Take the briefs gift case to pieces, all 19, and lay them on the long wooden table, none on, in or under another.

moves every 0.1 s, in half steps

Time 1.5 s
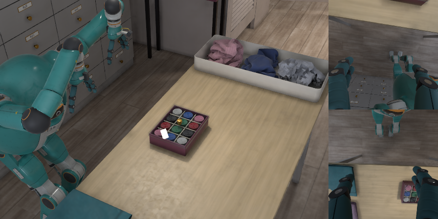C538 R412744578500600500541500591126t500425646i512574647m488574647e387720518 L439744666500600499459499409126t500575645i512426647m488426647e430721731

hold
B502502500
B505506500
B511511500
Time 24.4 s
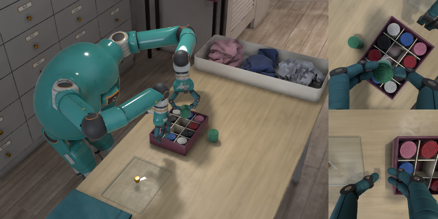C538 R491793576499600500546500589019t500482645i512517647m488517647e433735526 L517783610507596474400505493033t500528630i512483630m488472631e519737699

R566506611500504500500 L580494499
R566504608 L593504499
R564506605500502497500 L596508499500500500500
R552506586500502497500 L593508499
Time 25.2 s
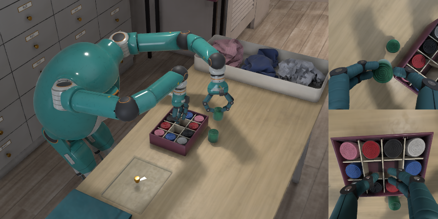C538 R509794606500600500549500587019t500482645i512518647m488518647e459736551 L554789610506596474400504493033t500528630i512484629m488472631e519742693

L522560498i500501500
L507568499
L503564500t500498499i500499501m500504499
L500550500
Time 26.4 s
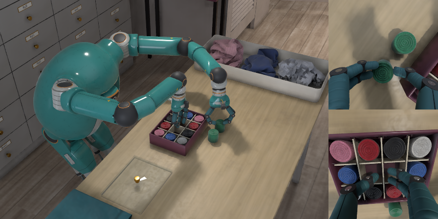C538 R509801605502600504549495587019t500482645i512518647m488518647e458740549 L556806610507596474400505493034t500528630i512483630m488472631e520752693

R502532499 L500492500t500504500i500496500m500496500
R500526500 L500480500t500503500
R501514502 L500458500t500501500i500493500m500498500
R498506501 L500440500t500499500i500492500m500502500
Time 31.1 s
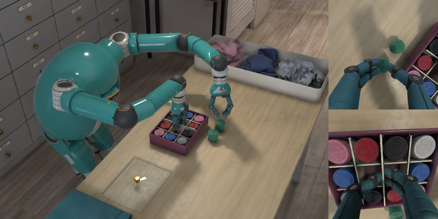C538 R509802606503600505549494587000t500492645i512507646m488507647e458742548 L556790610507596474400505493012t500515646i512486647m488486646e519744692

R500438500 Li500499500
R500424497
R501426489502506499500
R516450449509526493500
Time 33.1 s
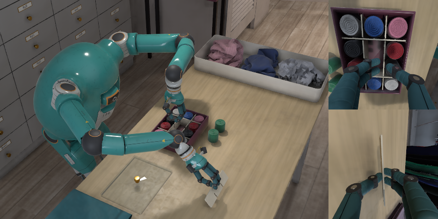C538 R539806516562571466562430465000t500492645i512507646m488507647e431751522 L503794609500600500413500550013t500515645i512485647m488485647e518740683

R500536500
R500516503
hold
hold
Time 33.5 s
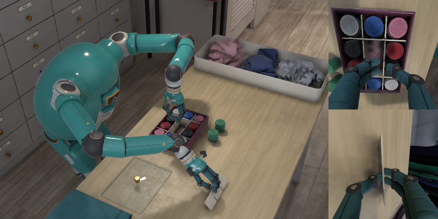C538 R539809517562571466562429466000t500492645i512507646m488507647e432753523 L503794609500600500413500550013t500515645i512485647m488485647e518740683

R500500500500502500500
Rt500511495m500489495
hold
hold
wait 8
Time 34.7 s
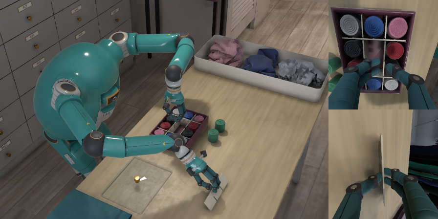C538 R539809517561571465562429465000t500492645i512507646m488506647e432753523 L503794609500600500413500550013t500515645i512485647m488485647e518740683

Rt500506498i500495498m500495498 L498518501
R500502500t500499500i500499500m500499500 L498534501
Rt500499500i500502500m500502500 L500540500
Rt500498500i500503500m500503500 L502538499
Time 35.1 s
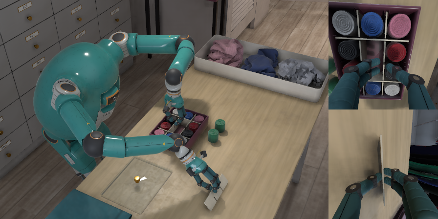C538 R539809517561571465562429465001t500490645i512508647m488507647e432753523 L503799609500600500413500550013t500515645i512485647m488485647e518744683

R498500501t500497500i500504500m500504500 L500532500
R495500504t500492500i500508500m500509500 L498526501
R491500505t500484500i500516500m500516500 L498514501
R488500507t500477500i500520500m500520500
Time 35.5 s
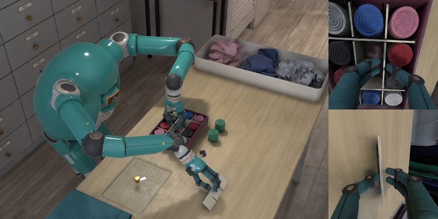C538 R538809517561571465562429465011t500485645i512513647m488513647e431753522 L503805609500600500413500550012t500515645i512485647m488485647e518747683

R479494512t500480500i500520500m500520500 Lt500501501
R472480516i500514500
R473448514 L500500500
R479422512t500499500
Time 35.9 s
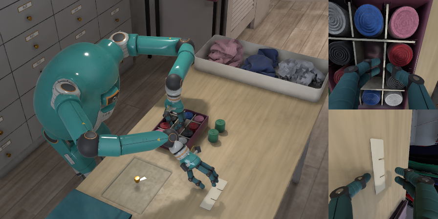C538 R533803520562571465561429465055t500463645i512535647m488534647e427750520 L503805609500600500413500550013t500516646i512485647m488485647e518747683

R485422509e484458495
R489440506e492466499
R495468504 Lt500500499
R498490501
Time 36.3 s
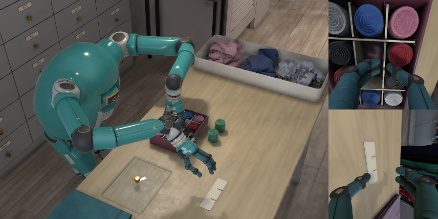C538 R530790522562571465561429465055t500463646i512536647m488535647e424744519 L503805609500600500413500550013t500516646i512485647m488485647e518746683

hold
hold
Lt500497501i500505500m500504500
Lt500496501m500505500
Lt500496500i500505500m500505500
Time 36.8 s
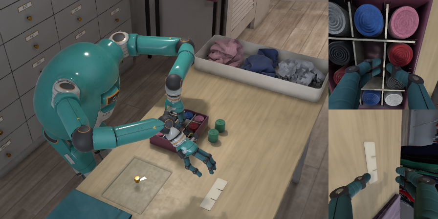C538 R530790522561571465562429465055t500463646i512536647m488535647e424744519 L503805609500600500413500550009t500514646i512488647m488488647e518747683

Lt500494500i500506500m500505500
Lt500494500i500506500m500505500
Lm500505500
L500500500499500498500t500496498i500503498m500502499
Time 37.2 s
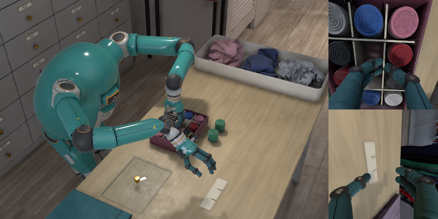C538 R530790522561571465562429465055t500463646i512536647m488535647e424744519 L503805609500600500413500550000t500510647i512493648m488492647e518746683

L498498501493500488500t500489494i500508495m500507496
L497496502487500477500t500483490i500514493m500512493
L494490502484500472500t500482490i500514493m500513493
L494488502484500472500t500482490i500515493m500514494
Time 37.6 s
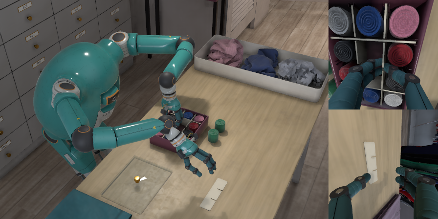C538 R530791522561571465562429465055t500463646i512536647m488535647e424744519 L503804610511599494414513549000t500508645i512493646m488493646e519745685

L497488502485500474500t500483491
L497484502486500478500
L497468500492500486500m500514493e498472504
R498500504500498500500 L499448498499500496500
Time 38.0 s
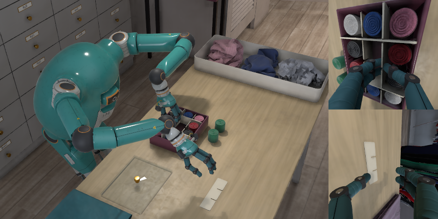C538 R530791522561571465562429465055t500463646i512536647m488535647e424744519 L502800610529594483418534547000t500508645i512493647m488493647e518741687

R486500528503492508500 L500438500504500505500
R475502560507486515500 L505434504503500508500
R468502586509480518500 L514440522503500508500
R461502601510476523500e506482505 L527452548506500508500
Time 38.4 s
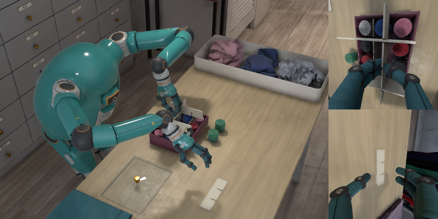C538 R525791533558577474571437469055t500463646i512536647m488536647e424742519 L503786612525596485417529548000t500508645i512493647m488493646e518733690

R458502606510474525500e515482509 L542474574
R459504607508474527500e523482513 L551494592502500503500
R458504609506474528500e531488517 L557504603502498503500
R458502606506474528500e536490520 L555504601502498503500
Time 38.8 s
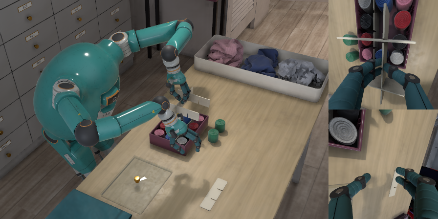C538 R517792554547587488585451479055t500463646i512536647m488536647e428739522 L512783628522597487416526548000t500508645i512493647m488493646e517733711

R459502607506474528500 L557504600502500503500
R459506607504474528500 L557504600
R459504607502474529500 L555502601502500503500
R458504609501474527500 L554506600e456494590
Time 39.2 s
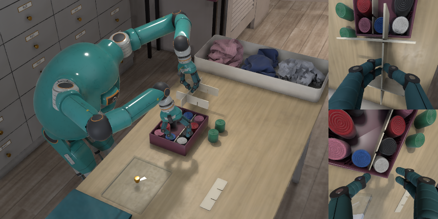C538 R506793581527596499596473498055t500463646i512536647m488536647e439738529 L526784653520597488415523548000t500508645i512493647m488493646e511734734

R461504606501476527500 L547522587504498502500
R463504599498476527500 L539540571
R468506583497480522500 L525560542501500502500
R475504562498486517500 L511572517
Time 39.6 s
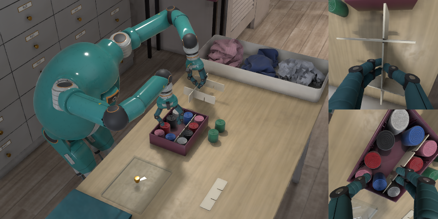C538 R498794602509600501598491515055t500463646i512536647m488536647e451737540 L534792668519598489415521548000t500508645i512493647m488493646e504735746

R486502534499492508500 L502570503
L499558498
L499540498
L500524500
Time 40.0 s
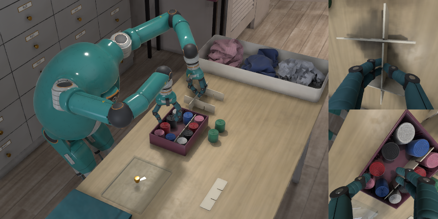C538 R496794606505600501598495519055t500463646i512536647m488536647e454737543 L535805668519598490415521548000t500508645i512493647m488493646e505740746

L500510500
hold
hold
L500500500
R500504500 Lt500488494i500512495m500511495
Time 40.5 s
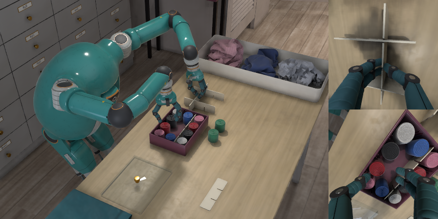C538 R496794606505600501598495519055t500463646i512536647m488536647e454737543 L535806668519598490415521548000t500508645i512493646m488493646e505740746

R497518500e499500498 L500502500t500496498i500504498m500504498
R496532498 Lt500501500i500499500m500499500
R496530498 Lt500502500i500498500m500498500
R499524498 Lt500503500i500497500m500497500
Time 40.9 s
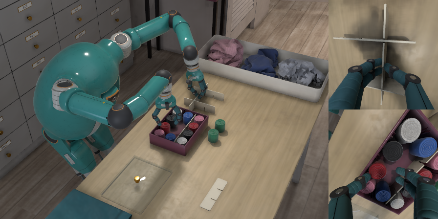C538 R495799606505600501598495519055t500463646i512536647m488536647e454738543 L535807668519598490415521548001t500510645i512492647m488492647e505741746

R506512501 L500492500t500504500i500496500m500496500
R512504503 L500480500t500513500i500488500m500488500
R524502504 L500458500t500514500i500485500m500485500
R532502506 L503440500500494500500e494474502
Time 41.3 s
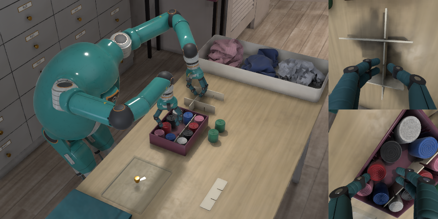C538 R498800606505600501598495519056t500462645i512536647m488536647e455740544 L534802668519598489415521548021t500520645i512482647m488482647e504739747

R529500505 L512440506501466504500t500506500e501476492
R526500505 L521454511502434509500e511488479
R517496502t500502500 L527478515503414513500e518498471
R504490502500500500500 L529496515503408513500e518500471
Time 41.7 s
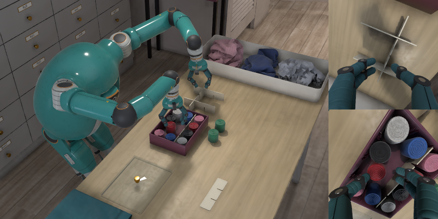C538 R503800607505600501598495519056t500462646i512536647m488536647e457740547 L538792671515599498402515508033t500526645i512475647m488475647e506736743

R482494503500500503500t500502500 L531506517500406513500
R468502504501500507500t500501500 L529510518496404511500
R477516503499500506500 L527512519495404509500
R491526502 L526512518493410511500
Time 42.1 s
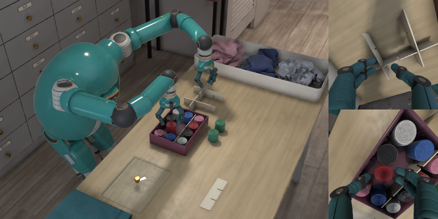C538 R499801608502600500598498519055t500463646i512536647m488536647e457740546 L545794675505600503420506441034t500526645i512475647m488475647e508737740

R498526501t500499500 L524510514493426508500
R500520500 L519506511495446504500
L508502507496472501500
R500504500 L502500503499490498500
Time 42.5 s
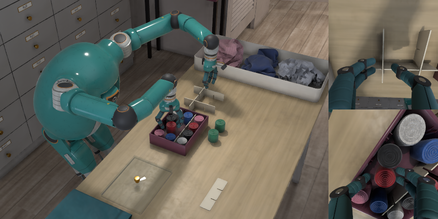C538 R498805608501600500598499519056t500463646i512536647m488536647e457743546 L548795677500600500450500413034t500526645i512475647m488475647e508738740

hold
hold
hold
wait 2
L499500498
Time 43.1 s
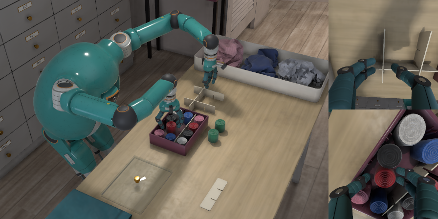C538 R498805608501600500598499519056t500463646i512536647m488536647e457743546 L548795677500600500451500413034t500526645i512475647m488475647e508738740

hold
hold
hold
R500500497t500505500i500495500m500494500 L499516498508500497500t500496500i500505500m500505500e504498492
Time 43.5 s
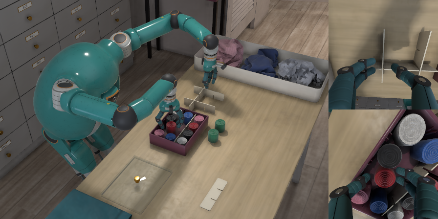C538 R498805608501600500598499519056t500463646i512536647m488536647e457743546 L548795677500600500451500413034t500526645i512475647m488475647e508738740

R501500494 L499532498514498492500e509504485
Rt500505500i500495500 L499540498515498491500t500496500i500505500m500505500e511510484
Rt500505500i500495500m500494500 L499540498514500492500t500496500i500506500m500505500e511510484
Rt500505500i500495500m500494500 L499532498509500495500t500496500i500505500m500505500
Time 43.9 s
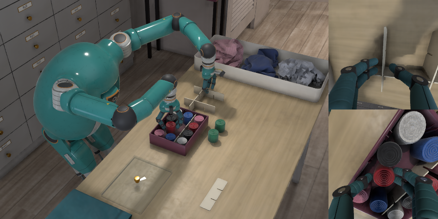C538 R498805607501600500598499519043t500469646i512530647m488529647e457743546 L548804677507599511452513413022t500521645i512482647m488481647e510740737

Rt500505500i500495500m500494500 L498526501t500496500i500506500m500505500
Rt500501500i500499500m500498500 L500514500t500496500i500506500m500505500
Rt500505499i500496499m500495499 L500504500t500496500i500506500m500505500
R500500500t500511497i500492498m500491497 Lt500496500i500506500m500505500
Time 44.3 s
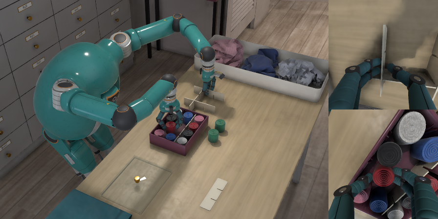C538 R498805607501600500598499519041t500470646i512528647m488527647e457743546 L548806677507599512452514413011t500516645i512488647m488487647e511741736

R500498500t500514496i500489497m500488496 Lt500496500i500506500m500505500
R500492500t500514496m500489497 Lt500496500i500506500m500505500
R500482500t500514496m500489497 Lt500496501i500506500m500505500
R500458500 Lt500496501m500505500
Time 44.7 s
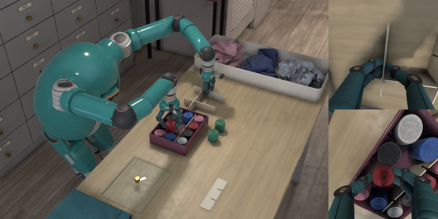C538 R498803607501600500598499519039t500471645i512527646m488526647e457742546 L548806677507599512452514413002t500512645i512494647m488492647e511741736

R500432500t500514496 Lt500495500i500502499m500504500
R499414496e491450502 Lt500497498i500504498m500503499
R498414484 L500500500t500492495i500508496m500506496
R499444443 L500490500t500488494i500511495m500510495
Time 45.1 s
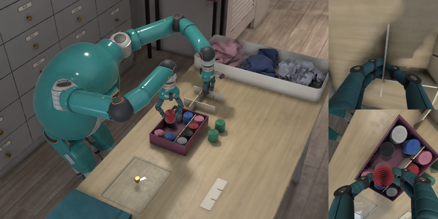C538 R498785605502600500598498519039t500471645i512528646m488526647e455733546 L548806677507599512452514413000t500511645i512495647m488494646e511741736

R499478400 L502478499t500487494i500511495
R496500377 L500464497
R497506371e435506436 L499456498
R496510374e437506445 L498454501
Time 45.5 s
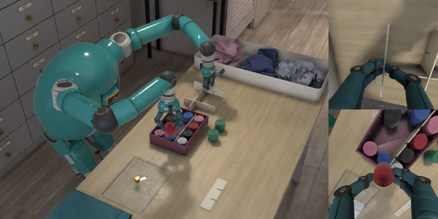C538 R498785578502600501598498519039t500471645i512528646m488526647e442733532 L548798677507599512452514413000t500510645i512495647m488494646e510739737

R497516381e442510454 L501456502
R497542408 L500474500
R499566440
R500580470
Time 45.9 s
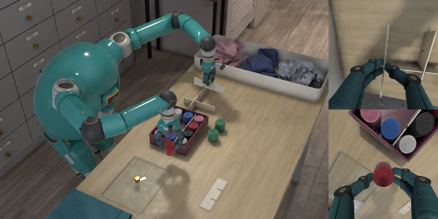C538 R497795560501600501598499519039t500471645i512528646m488526647e432738524 L548793677507599512452514413000t500510645i512495647m488494646e510737736

R501576492
R501556502
R501534502
R500516500
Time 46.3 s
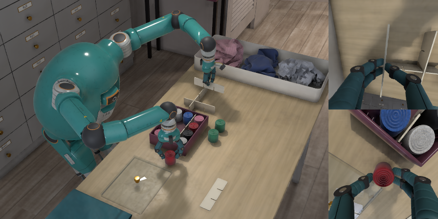C538 R497806560501600500598499519039t500471645i512528646m488526647e432744524 L548793677507599512452514413000t500510645i512495647m488494646e510737736

hold
hold
hold
R500500500t500507498i500495499m500494499 L509474493497494502500
R500502500t500501500i500499500m500499500 L525452480491484505500
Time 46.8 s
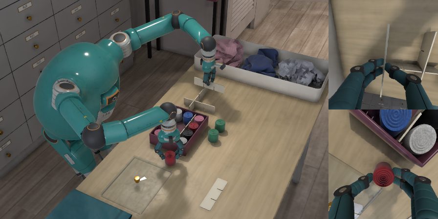C538 R497806560501600500598499519039t500471645i512528646m488526647e432744523 L549791676506599511454513412000t500510645i512495647m488494646e510736736

Rt500498500i500502500m500502500 L555466457478462507500
R500500500t500497500i500503500m500503500 L584494435467442510500
R500492500t500497500i500504500m500504500 L597508425462434509500
R500480500t500494500i500507500m500508500 L598508421460432503500
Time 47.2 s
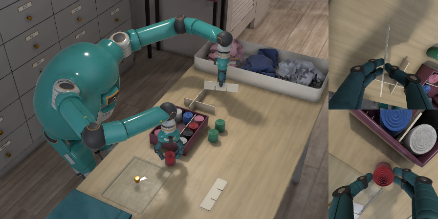C538 R497806560501600500598499519045t500468645i512530647m488529647e432744523 L564788663498600490489490401000t500510645i512495647m488494646e516739724

R500460500e500476503 L598508421459430496500e515516448
R498442504t500497500i500504500 L598510421459430489500
R491440527500494500500t500499500 L597508423459430483500
R486450557500488500500 L596510421463430481500
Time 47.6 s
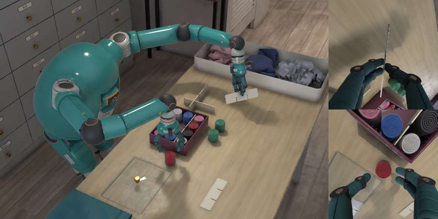C538 R496795562502600500598498520055t500463645i512536647m488536647e432739524 L586789646516592464537461416000t500510645i512495647m488494646e519743713

R481474583502482499500 L594510419466430476500
R476498600500480497500 L594514419468430472500
R474510606500478497500e538498526 L585530427472438471500
R475510602503478498500e539494531 L566548439479450473500
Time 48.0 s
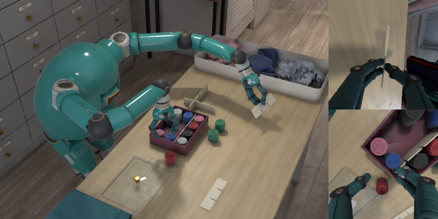C538 R491793583504600501594496534055t500463645i512536647m488536647e439737529 L607793629550577461561437453000t500510645i512495647m488494646e520749700

R479508584503484498500e532498526 L539564462488470481500
R484506561502488499500e527502522 L517572482495488491500
R490506533 L505564496500496497500
L502530499
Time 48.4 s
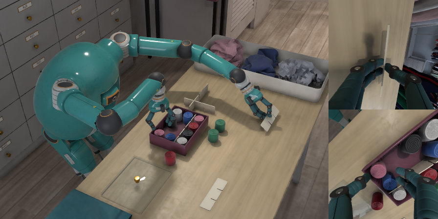C538 R488794596504600502590495543055t500463645i512536647m488536647e445737534 L612806624561571465562430465000t500510645i512495647m488494646e520756692

L499514498
hold
hold
hold
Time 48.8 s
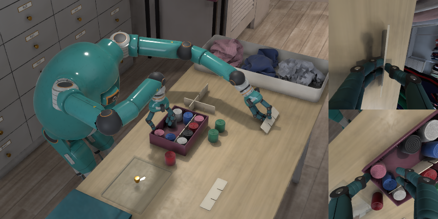C538 R488794596504600502590495543055t500463645i512536647m488536647e445737534 L612808624561571465562430465000t500510645i512495647m488494646e519757692

R502518499 L501502502t500494497i500505498m500504498
R502534499500498500500 Lt500501500i500501500m500501500
R500532500 L500502500t500502500i500498500m500498500
R501520502 Lt500502500i500497500m500497500
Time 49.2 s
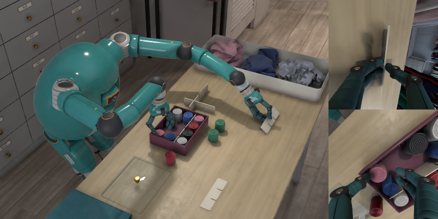C538 R488800596504600502590495544055t500463645i512536647m488536647e445740533 L612809624561571465562430465002t500512645i512494647m488493647e519757692

R505510504 L497500502t500503500i500496500m500496500
R512504506 L495500504t500507500i500489500m500491500
R524502512 L491502505t500515500i500482500m500484500
R533502517 L488500507t500511500
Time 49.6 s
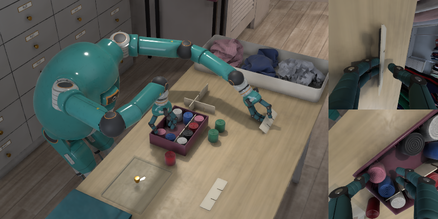C538 R491800598504600502590495544057t500462645i512536647m488536647e447741535 L611808625561571465562429465017t500519646i512485647m488485646e520757694

R531502517 L480490513m500490500
R524502514t500502500 L472474516
R513496507t500502500 L469440516500502500500
R503492500 L465416517502508503500
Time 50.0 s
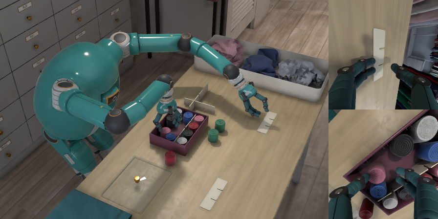C538 R496800601504600502590495544056t500463645i512536647m488536647e451741539 L605799628561571465561430464034t500526646i512475647m488475647e520752704

R488494484498500501500 L441426525510530513500
R476502473496500505500t500501500 L413454534517552522500
R483516481496500505500t500499500 L397480537522568526500
R495526494 L390498537530576525500
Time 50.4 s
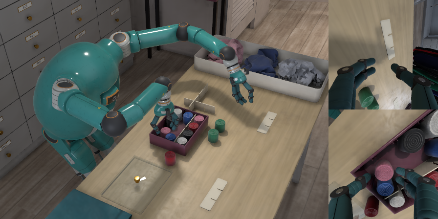C538 R492801597501600500590499544055t500463645i512536647m488536647e449741537 L585791636534584457550445433034t500526645i512475647m488475647e518744717

R500528500 L385508538534580522500
R500520500 L384508537536580517500
R500510500 L383508535538580513500
L383508535539578508500
